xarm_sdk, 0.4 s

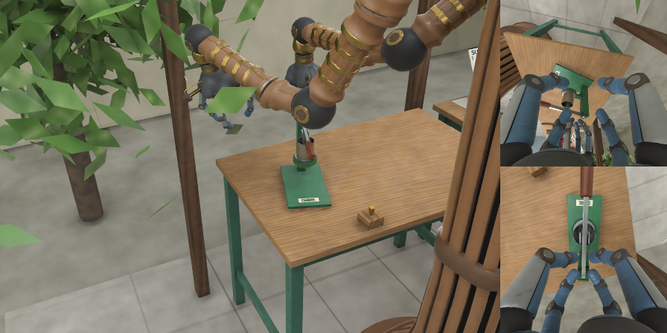R 641 77 1060, -4 2 -100, 95 31 -3, 33, tips 0 -27 179, 26 0 179, 0 26 179, -27 0 179. L 670 338 1118, 2 -33 -95, 67 71 -23, 80, tips 0 50 179, 50 -1 179, 0 -50 179, -50 0 179. Base. Camera -641 1019 1854, 74 -41 -54, -51 -86 -4
right.set_servo_cartesian([641.0, 76.6, 1059.7, -178.1, -1.7, 108.3])
right.set_gripper_position(145)
right.move_thumb(0.0, -26.6, 178.8)
right.move_index(26.3, 0.4, 178.7)
right.move_middle(-0.2, 26.5, 178.7)
right.move_ring(-26.6, -0.2, 178.9)
left.set_servo_cartesian([670.3, 338.4, 1118.4, -166.3, 13.4, 139.7])
left.set_gripper_position(348)
left.move_thumb(0.0, 49.9, 178.9)
left.move_index(49.9, -0.6, 179.1)
left.move_middle(0.1, -49.7, 179.4)
left.move_ring(-50.0, 0.5, 179.4)
base.move(0.0, 0.0, 0.0)

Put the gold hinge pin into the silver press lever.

right.set_servo_cartesian([640.7, 76.7, 1059.8, -178.0, -1.7, 108.3])
right.move_thumb(0.0, -26.5, 178.8)
right.move_index(26.7, 0.5, 178.4)
right.move_middle(0.4, 26.9, 178.0)
right.move_ring(-26.5, -0.2, 178.6)
left.set_servo_cartesian([670.1, 338.4, 1118.4, -166.3, 13.4, 139.7])
left.set_gripper_position(349)
left.move_thumb(0.0, 49.3, 178.9)
left.move_index(50.0, -0.6, 179.0)
left.move_middle(0.2, -49.8, 179.4)
left.move_ring(-50.1, 0.5, 179.3)
base.move(0.2, -0.1, 0.0)
